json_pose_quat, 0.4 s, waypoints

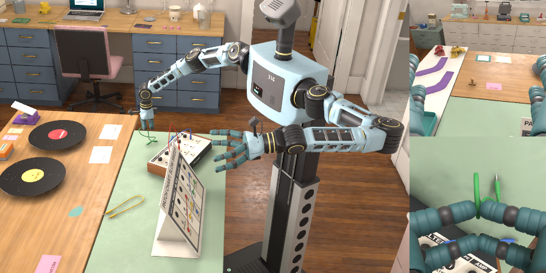R 356 -617 120, 0 0 -100, -26 -97 0, 1, tips 19 -8 110, 19 9 110, -19 5 109, -19 -5 110. L 544 328 631, 88 -45 -15, -45 -89 0, 112, tips 19 66 131, 19 -66 131, -19 -66 131, -19 66 131. Base. Camera 1134 1234 1374, -43 -72 -54, -86 50 2
{"right": {"position": [0.356, -0.617, 0.120], "rotation": [0.001, 0.992, -0.129, 0.000], "gripper": 0.001, "thumb": [0.019, -0.008, 0.110], "index": [0.019, 0.009, 0.110], "middle": [-0.019, 0.005, 0.109], "ring": [-0.019, -0.005, 0.110]}, "left": {"position": [0.544, 0.328, 0.631], "rotation": [0.153, 0.738, -0.177, 0.633], "gripper": 0.112, "thumb": [0.019, 0.066, 0.131], "index": [0.019, -0.066, 0.131], "middle": [-0.019, -0.066, 0.131], "ring": [-0.019, 0.066, 0.131]}, "base": [0.000, 0.000, 0.000]}

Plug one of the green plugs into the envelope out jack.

{"right": {"position": [0.372, -0.579, 0.080], "rotation": [0.000, 0.992, -0.128, 0.001], "gripper": 0.000, "thumb": [0.019, -0.001, 0.105], "index": [0.019, -0.001, 0.103], "middle": [-0.019, -0.003, 0.103], "ring": [-0.019, 0.003, 0.103]}, "left": {"rotation": [0.154, 0.738, -0.176, 0.633]}}
